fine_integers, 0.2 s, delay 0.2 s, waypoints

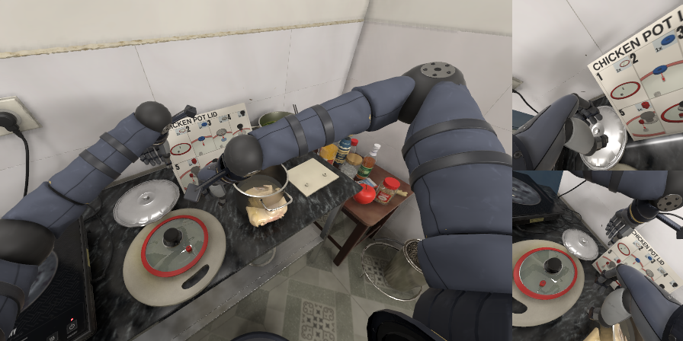R 469 -23 173, 0 0 -100, 86 50 0, 28, tips 15 25 124, 24 69 125, 7 68 125, -10 40 66, -21 39 59. L 667 107 176, 0 0 -100, -86 -51 0, 28, tips 15 -26 125, 21 -69 125, 4 -69 125, -12 -69 122, -27 -71 109. Base. Head -18 43. Camera 129 -26 578, 69 -23 -68, -31 -95 0
46870,-2301,17300,15635,27203,38,2837,1521,2494,12441,2370,6879,12513,670,6782,12486,-972,4007,6599,-2143,3940,5916,66664,10748,17565,27259,-15566,16,2787,1512,-2568,12475,2081,-6853,12547,446,-6856,12518,-1244,-6915,12171,-2744,-7118,10924,0,0,0,-3142,7513

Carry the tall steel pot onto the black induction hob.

46786,-2210,17239,15669,27217,118,2877,1529,2503,12442,2380,6876,12522,668,6859,12489,-976,4097,6547,-2123,3940,5887,66674,10842,17566,27267,-15603,25,2820,1525,-2540,12480,2077,-6872,12526,448,-6875,12525,-1248,-6940,12175,-2736,-7103,10923,-9,1,-2258,-3063,7512
